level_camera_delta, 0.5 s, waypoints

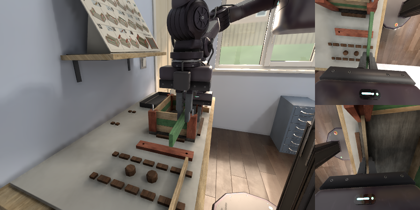R 160 277 574, 0 100 0, -93 0 37, 7. L 62 153 334, 0 100 0, 93 0 -38, 7. Camera 323, -1 34 94, 100 3 0

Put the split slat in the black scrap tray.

R500488499500500500493 L500500500500500500493
